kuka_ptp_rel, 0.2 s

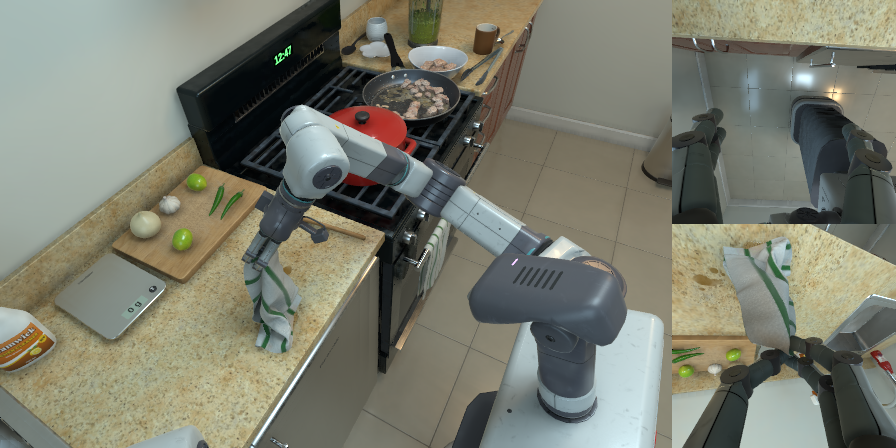R joints 111 21 -49 84 -106 100 129, 641 -1 1146, 44 34 -83, -36 92 19, 0, tips 0 -1 145, 12 11 144, -12 6 149. L joints 158 73 -105 110 -64 116 -49, 429 333 1095, 0 0 -100, 0 -100 0, 126, tips 0 75 145, 12 -74 147, -12 -74 147. Torso joints 122. Camera 240 319 1732, 39 -56 -73, -86 -51 -6

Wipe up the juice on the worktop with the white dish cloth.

R: PTP_REL {A1 -4.06, A2 1.29, A3 -1.86, A4 2.57, A5 -0.40, A6 -1.23, A7 0.16}
